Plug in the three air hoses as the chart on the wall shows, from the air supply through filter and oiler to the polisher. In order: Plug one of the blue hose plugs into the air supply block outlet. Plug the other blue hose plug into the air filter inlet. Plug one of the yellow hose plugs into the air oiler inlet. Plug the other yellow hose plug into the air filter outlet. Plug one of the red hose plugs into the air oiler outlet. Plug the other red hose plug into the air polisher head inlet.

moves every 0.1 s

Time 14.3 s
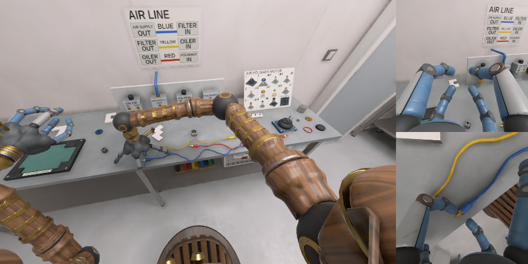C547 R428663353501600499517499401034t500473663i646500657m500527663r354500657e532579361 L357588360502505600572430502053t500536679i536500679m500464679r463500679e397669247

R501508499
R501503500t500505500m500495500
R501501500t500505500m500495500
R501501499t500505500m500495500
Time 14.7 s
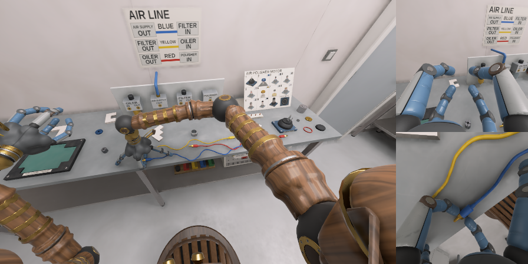C547 R428665353501600499517499402022t500479663i646500657m500521663r354500657e532581361 L357588360502505600572430502053t500536679i536500679m500464679r463500679e398669247

R501501499t500505500m500495500
R501501499t500505500m500495500
R501499499t500500501m500498500
R501498499t500505496i497500503m500491494r503500503
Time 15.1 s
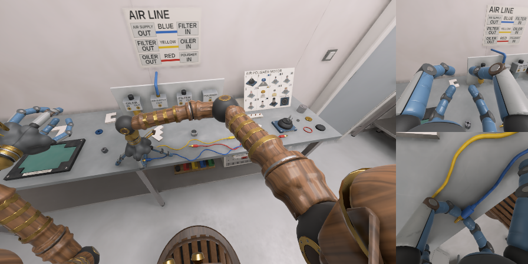C547 R428666353501600499517499402014t500484664i646500657m500518664r354500657e532581361 L357588360502505600572430502053t500536679i536500679m500464679r463500679e398669247

R502497499t500511490i495500505m500482485r505500505
R502491500t500517485i492500506m500475477r508500506
R501480500i492500506m500477480r508500506
R501468499i492500506r508500506e499483501
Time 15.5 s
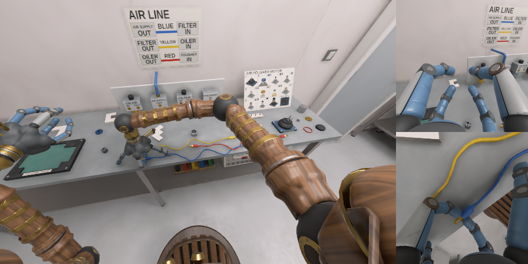C547 R428663353501600499517499402011t500485661i639500663m500515661r361500663e532579361 L357588360502505600572430502053t500536679i536500679m500464679r463500679e398669247

R503457498501501500500t500516488i492500505m500477482r508500505e501476502 Le502499499
R507451499500504500500i492500505r508500505e504474503 L507499499501502500500
R512450501500509500500i492500505r508500505e511475504 L519499501500504500500
R521450504500517500500i492500505r508500505e520476505 L533497505500507500500
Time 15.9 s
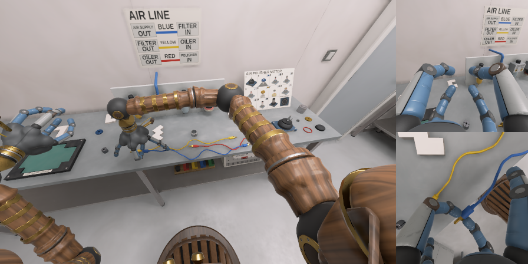C547 R430642354500600500510500401011t500485662i629500670m500515661r371500670e536568363 L360589361505504600572430500053t500536679i536500679m500464679r463500679e399670247

R534453505499526500500i492500505r508500505e529477506 L546497507500510500500e508501505
R543456506499532500500i491500505r509500505e537476505 L555497508500512500500e506503506
R546459507499536499500i492500504r508500504e541479504 L557497508500513500500
R546461510499538499500e541478501 L558496509500514500500e504500508
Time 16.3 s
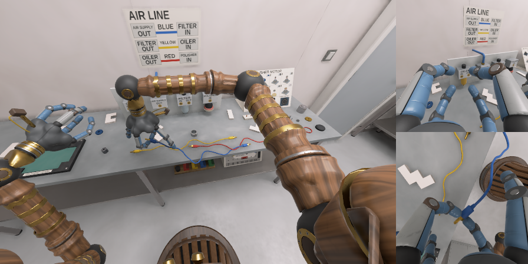C547 R444625356499600500472500404010t500485662i620500675m500515661r380500675e552558365 L379588364519504598571430490053t500536679i536500679m500464679r463500679e403671249

R546464514499540499500e541478499 L558498509500514500500e502502509
R545468520499542499500e541480497 L559498510500514500500
R543472527499543499500e538480495 L558497510500513500500
R540478532499544499500e535484494 L558498510500514500500
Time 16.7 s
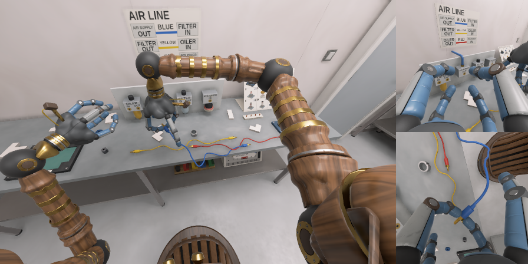C547 R464610364499600500421499439010t500485662i617500677m500515661r383500677e571548363 L405588368538504592567430476053t500536679i536500679m500464679r463500679e404671253

R536484536499544499500e530488494 L558498509500514500500
R533488540499543500500e523491495 L557497509500514500500
R531490542500543500500e520492495 L558497508500514500500
R530492542500542499500e516492495 L557498508500513500500
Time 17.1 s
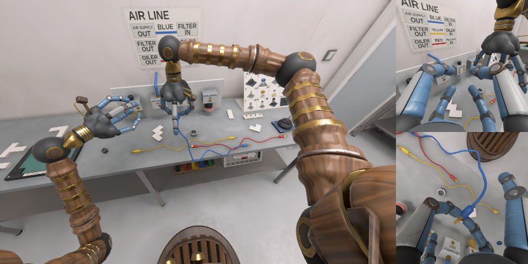C547 R481603384499600499401499510010t500485662i617500677m500515661r383500677e583543360 L435587372558505581560430461053t500536679i536500679m500464679r463500679e404670259

R529492541500541499500e513492495 L556498508500513500500
R527492537500538500500e510493496 L552497508501512500500
R523493532501532500500e507495497 L544498507501510500500
R518495525501525500500e504497498 L534499505500508500500
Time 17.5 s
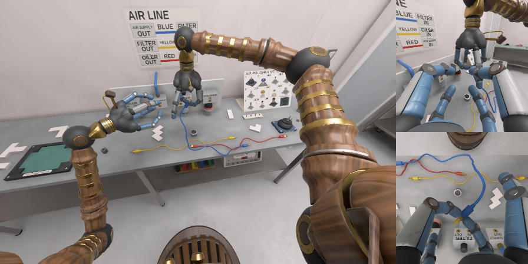C548 R493600400499600499422500563010t500485662i617500677m500515661r383500677e588539358 L457586375572505570552430451053t500536679i536500679m500464679r463500679e403667266

R512496517501518500500e501498499 L524499502500506500500
R507497510501511500500t500516486i499500500m500477482r501500500 L515499501
hold
R501499499 L501499498500501499500
